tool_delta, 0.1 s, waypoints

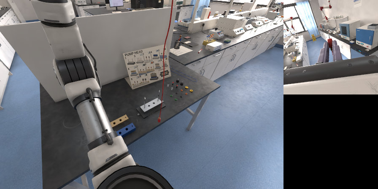R 71 -190 324, 99 -3 14, 14 0 -99, 11. Base. Head -8 44. Camera 659, 0 69 72, 100 0 0

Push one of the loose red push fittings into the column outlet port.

R500500500500500500489 B500500500 E504500
